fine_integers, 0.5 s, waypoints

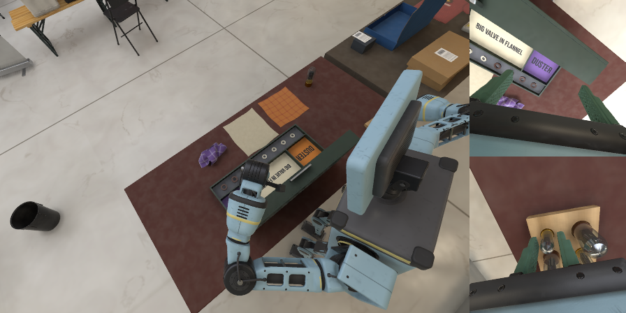R 8 -663 851, 0 0 -100, 94 -34 0, 32. L 397 170 1201, 0 0 -100, 0 100 0, 110. Base. Camera 265 395 2036, 31 -34 -89, -84 -54 -9
826,-66296,85146,-25740,-17984,16,3195,39734,17025,120124,-30,31408,-17,11000,0,0,0

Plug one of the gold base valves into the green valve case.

822,-66295,85142,-25759,-17957,20,1942,39734,17022,120127,-29,31407,-16,11000,-11,0,-1
